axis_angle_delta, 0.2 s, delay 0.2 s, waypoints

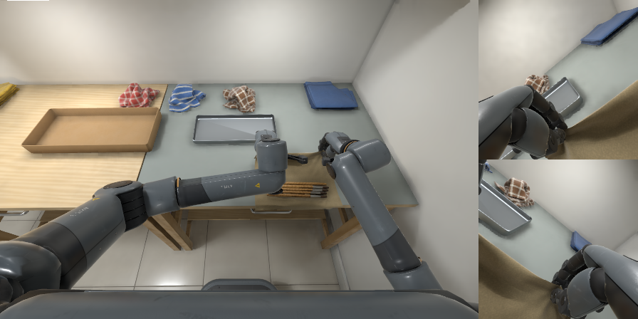R 555 -298 61, 18 0 -98, 98 0 18, 0, tips 18 47 120, 25 59 124, 6 53 123, -14 43 57. L 560 -96 64, 19 0 -98, -98 0 -19, 0, tips 18 -48 120, 24 -58 125, 6 -54 123, -14 -43 56. Base. Head 0 54. Camera 122 0 630, 58 0 -81, 0 -100 0

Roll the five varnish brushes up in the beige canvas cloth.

right position: 1.1 0.1 -1.7; rotation: 0.09 -0.99 -0.03 0.4; thumb: 0.3 2.5 -1.4; index: -0.1 -1.8 -0.8; middle: 0.0 -1.3 -0.7; ring: 0.0 -0.1 0.0
left position: 1.2 0.0 -1.9; rotation: -0.48 -0.86 -0.16 0.2; thumb: 0.4 -2.5 -1.4; index: -0.2 2.1 -0.9; middle: 0.0 1.3 -0.7; ring: 0.0 0.0 0.0
